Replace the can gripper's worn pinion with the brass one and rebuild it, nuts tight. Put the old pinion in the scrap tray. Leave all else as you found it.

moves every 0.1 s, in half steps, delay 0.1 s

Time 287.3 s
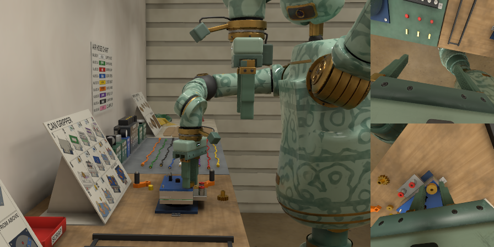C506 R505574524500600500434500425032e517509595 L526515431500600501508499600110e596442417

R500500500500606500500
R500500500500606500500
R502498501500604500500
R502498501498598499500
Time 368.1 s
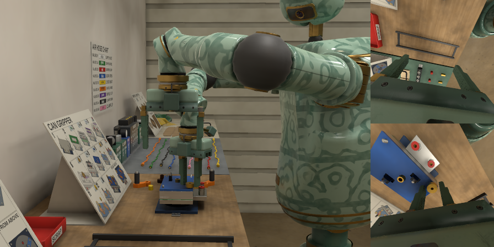C506 R505571525500600500588500452033e516495594 L494539473500600500600500495108e530492412

R488452537500472500500
R477482562500466500500
R470510579500464500500
R469522586500462500500
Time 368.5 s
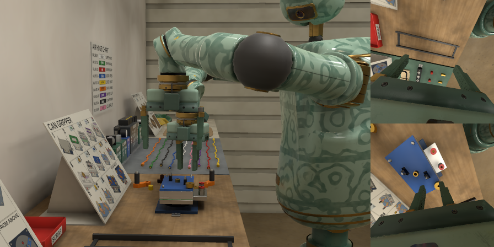C506 R501565535500600500596500473033e518490605 L494539473500600500600500495108e530492411

R468522588502462501500
R468520588502464501500
R469520586502464501500
R469522586502462501500
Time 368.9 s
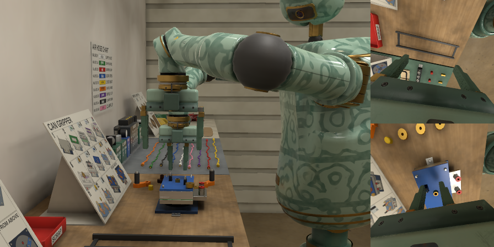C506 R494570554500600500600500501033e522491618 L494538473500600500600500495108e530492411

R468522588503462500500
R469522586501462498500
R471526581500462500500
R476544569502464501500
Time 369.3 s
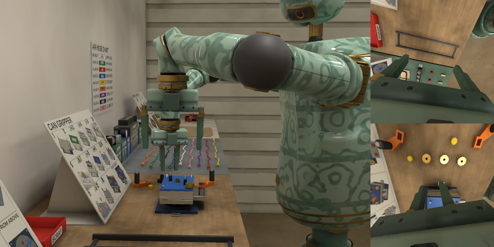C506 R488575573500600500595500530033e527493628 L494538473500600500600500495108e530492411

R482554553502466501500
R490552528502474501500
R495540509502486501500
R499520502500494500500
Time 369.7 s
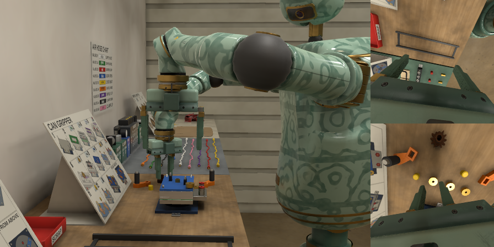C506 R484586582500600500586500551033e527498630 L494539474500600500600500496108e530492411

R503504500500498500500
hold
hold
hold
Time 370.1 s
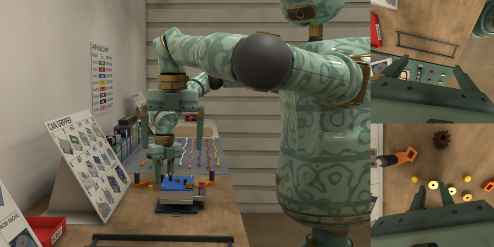C506 R484588582500600500585500552033e527499630 L494538473500600500600500495108e530492412

hold
R503510500
R504520501
R503524503
R502522501
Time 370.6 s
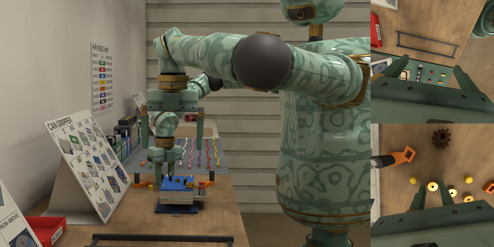C506 R485591582500600500585500552033e527501629 L494539474500600500600500495108e530492412

R502514501
R500504500
hold
R501500498
R501500498500500500467
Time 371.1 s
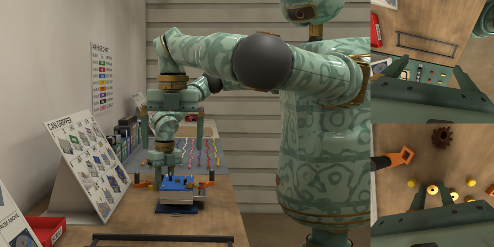C506 R485593583500600500586500552033e527502629 L494538474500600500600500495108e530492412

hold
hold
hold
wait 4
R502484501499496502500
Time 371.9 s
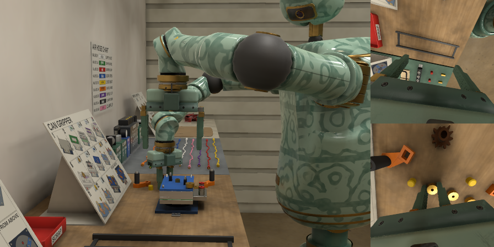C506 R485593582500600500586500552023e527502629 L494539474500600500600500495108e530492412

R501468498499490502500
R503462490500480500500
R504466480501470498500
R503468471501466498500
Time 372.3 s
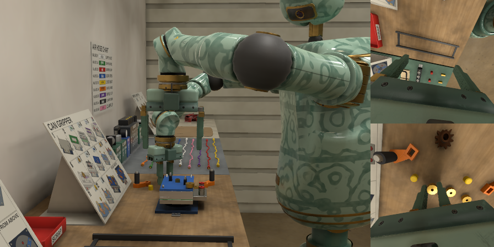C506 R485587581499600500579501561023e527498629 L494538474500600500600500495108e530492412

R503472469500464500500
R506472468500464500500
R507472467500466500500
R504472467500466500500
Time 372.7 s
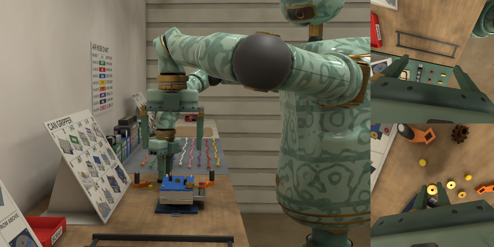C506 R486581574500600500559500580023e525493625 L494539474500600500600500495108e530492412

R504474467500466500500
R504474467500466500500
R506472468500466500500
R506472468500466500500
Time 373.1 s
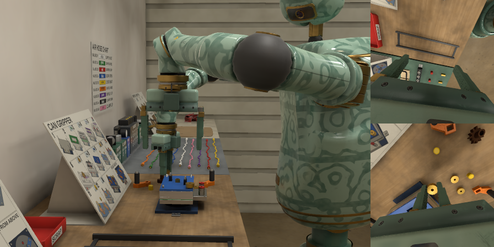C506 R486575567500600500536500593023e524490621 L494539474500600500600500495108e530492412

R504474467500466500500
R504474467500464500500
R504474470500464500500
R503486474500466500500
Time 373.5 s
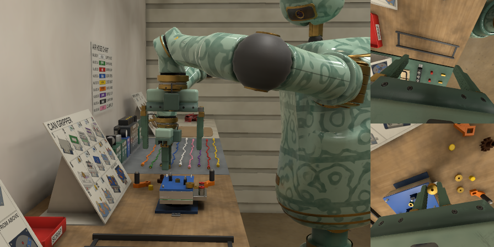C506 R487570560500600500510500599023e522486616 L494539473500600500600500495108e530492412

R504502480500470500500
R502516488500480500500
R500522497500490500500
R502514501
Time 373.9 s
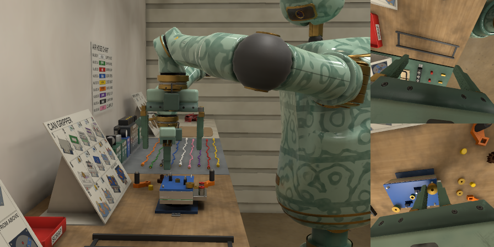C506 R487571556500600500491500600023e521487614 L494539473500600500600500495108e530492412

hold
hold
hold
hold
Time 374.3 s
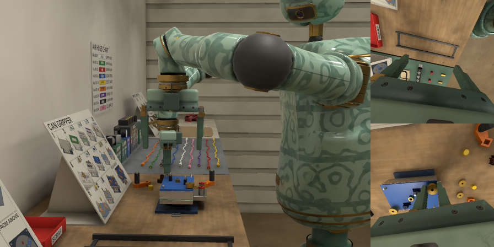C506 R488572556500600500490500600023e521488614 L494539473500600500600500495108e530492412

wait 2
R500500500
R500504500
R500506500
R500506500
R500506500
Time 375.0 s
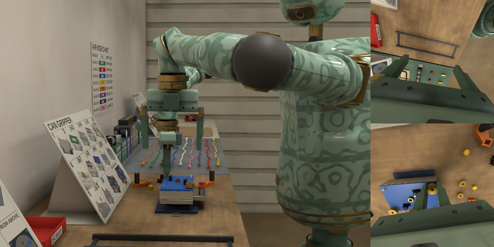C506 R487573556500600500490500600023e521489613 L494539473500600500600500495108e530492412

R500508500
R500506500
hold
hold
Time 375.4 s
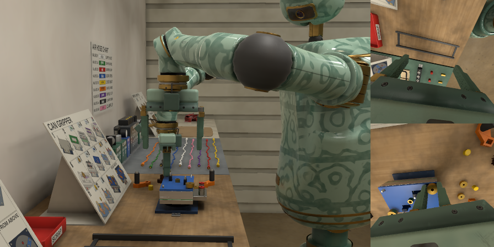C506 R487574556500600500491500600023e521489613 L494538473500600500600500495108e530492411

R502502501500544500500
R502502501500588500500
R502502501500606500500
R502502501498608499500
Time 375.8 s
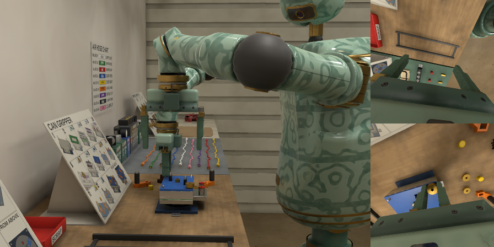C506 R487574556500600500533500595022e521490614 L494539473500600500600500495108e530492412

R502500501497608500500
R502500501497608500500
R503500500497608500500
R503500500497606500500
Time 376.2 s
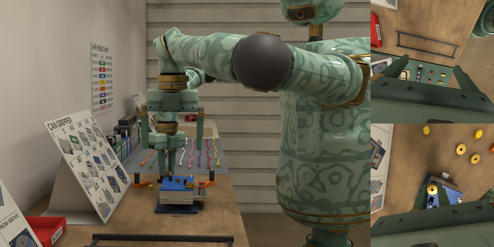C506 R487574556500600500591500540022e521493615 L494539473500600500600500495108e530492411

R503500500498606499500
R501500498498606499500
R501500498499606502500
R501500498499608502500
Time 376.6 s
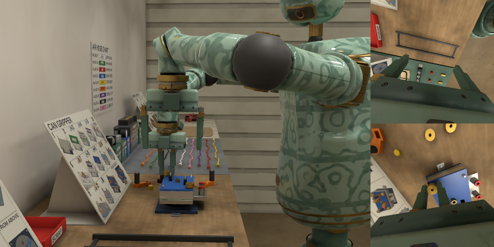C506 R488574556500600500592500461022e521496616 L494538474500600500600500495108e530492412

R501500498498608499500
R501500498498606499500
R501500498497606500500
R501500498497606500500
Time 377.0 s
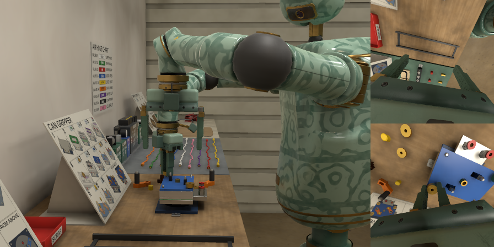C506 R488574556500600500535500406022e521500617 L494538473500600500600500495108e530492412

R501500498498606499500
R500500500498608499500
R500500500497606500500
R500500500497606500500
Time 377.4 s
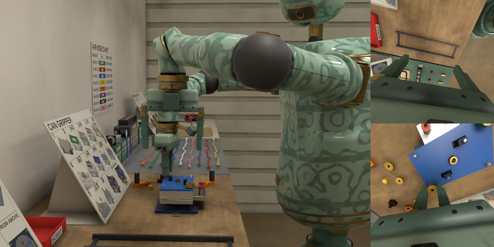C506 R488574556500600501456500410022e522504618 L494538473500600500600500496108e530492411

R500500500497608500500
R500500500497608500500
R500500500497608500500
R500500500497606500500
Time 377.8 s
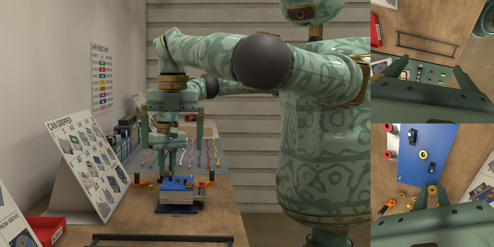C506 R487574556500600501404500471022e522509618 L494539473500600500600500496108e530492411

R500500500497606500500
R500500500497598500514
R500502500497562500510
hold
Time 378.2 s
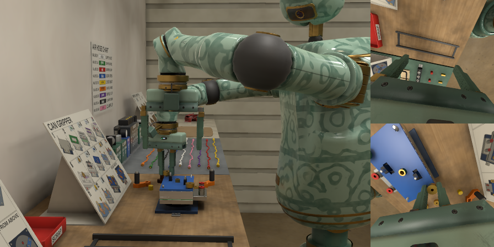C506 R487574556500600500410500543035e523514619 L494538473500600500600500495108e530492412

R501500498500502500500
R501498498500492500500
R500498500500454500500
R502498501502414501500
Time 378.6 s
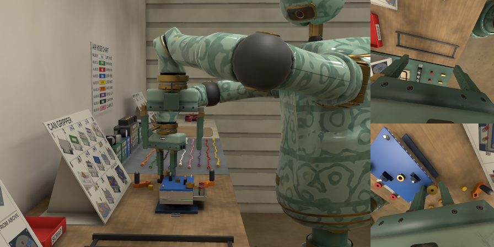C506 R487575556500600500409500541032e523513619 L494539473500600500600500495108e530492412

R503498500502398501500
R503496500500394500500
R502498501500394500500
R500498500502394501500
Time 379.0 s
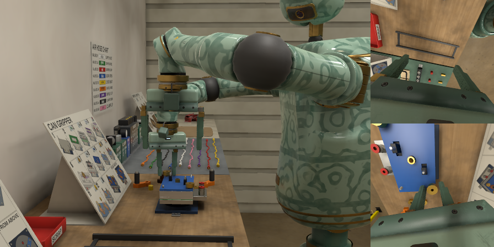C506 R487574556500600500406500465032e522508618 L494539473500600500600500495108e530492412

R500498500502394501500
R503498500500394500500
R503498500500394500500
R502498501502394501500
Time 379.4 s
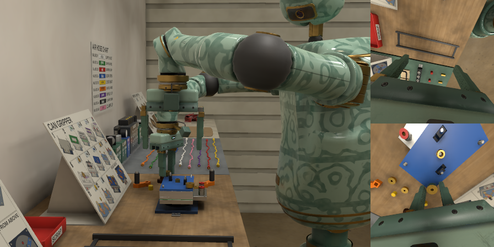C506 R488574556500600500461500408032e521503618 L494539473500600500600500495108e530492412

R502498501502394501500
R502498501500394500500
R502500501500394500500
R500500500500396500500
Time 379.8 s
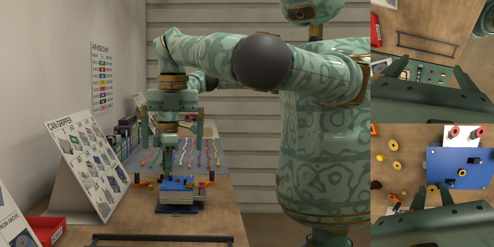C506 R488574556500600500540500408032e521499617 L494539473500600500600500495108e530492412

R500500500502396501500
R502498501502394501500
R502498501500394500500
R502498501500394500500
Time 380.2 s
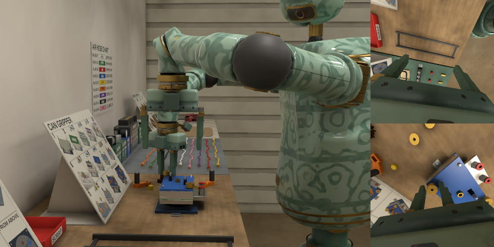C506 R488574556500600500594500465032e521495616 L494539473500600500600500495108e530492412

R500498500502394501500
R500500500502394501500
R500498500500394500500
R500498500500394500500
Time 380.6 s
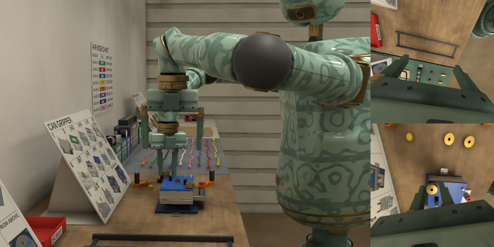C506 R488574556500600500590501544032e521492615 L494539473500600500600500495108e530492412

R500498500502394501500
R500500500502394501500
R501500498503394500500
R500500500503396500500
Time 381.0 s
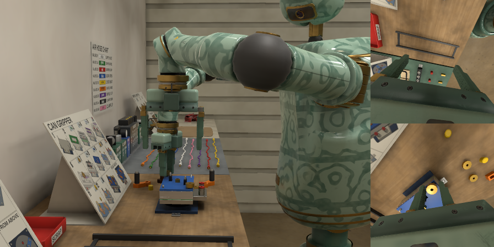C506 R487574556500600500530501595032e521490614 L494539473500600500600500495108e530492412

R500498500500394500500
R500498500500400500500
R502498501502440501500
R501500498502480501500
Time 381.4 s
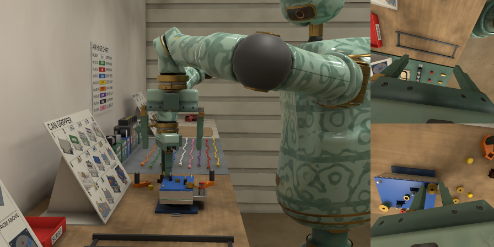C506 R487574556500600500458500591032e521488613 L494538474500600500600500495108e530492412

R501500498
R502500501500500500468
R502498501
hold
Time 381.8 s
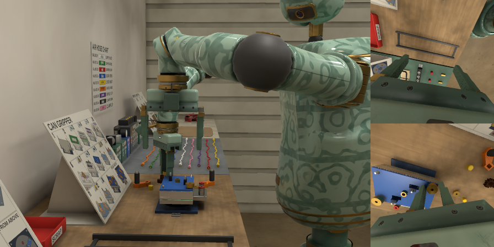C506 R487574556499600500454500589023e521488613 L494539473500600500600500495108e530492411

hold
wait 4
R500498500498546499500
R499498502498590499500
R500498503498604499500
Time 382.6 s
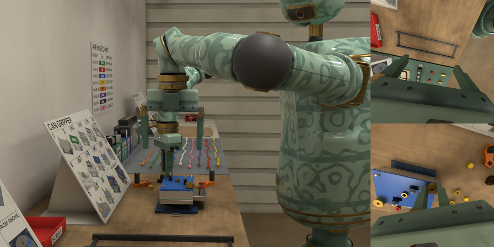C506 R487574556500600500477500597022e521489613 L494538473500600500600500495108e530492412

R500498503497606500500
R500498503497606500500
R502498501498608499500
R502498501498608499500
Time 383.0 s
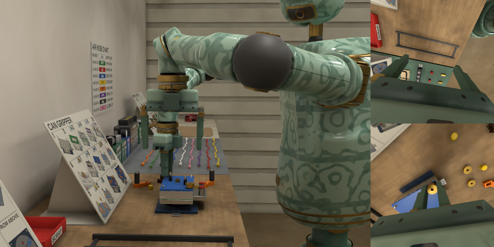C506 R487574556500600500554500584022e521491614 L494539473500600500600500496108e530492411

R502498501497606500500
R502498501497606500500
R502498501497606500500
R502498501499606502500
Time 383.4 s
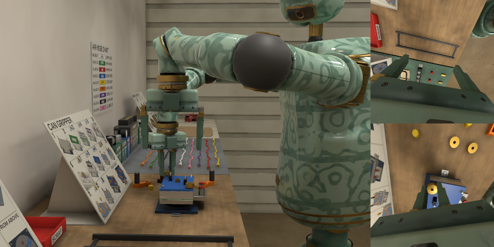C506 R487574556500600500598500519022e521494615 L493539473500600500600500495108e530492411

R502498501500606500500
R502498501497606500500
R502498501497606500500
R502498501500606500500
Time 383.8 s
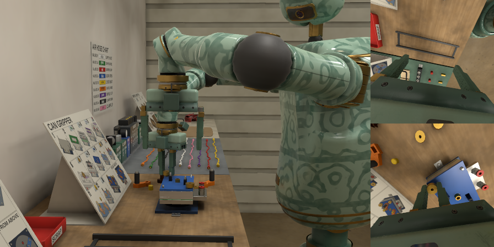C506 R487574556500600500581500442022e521497617 L493539473500600500600500495108e530492411

R503498500500606500500
R503498500498606499500
R503498500498606499500
R501498498498606499500
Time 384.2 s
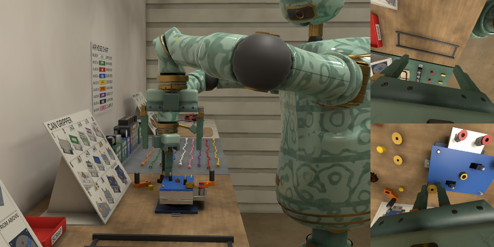C506 R487574556500600500514500401022e521501617 L493539473500600500600500495108e530492412

R501498498497606500500
R501498498497606500500
R501498498497606500500
R501498498497606500500
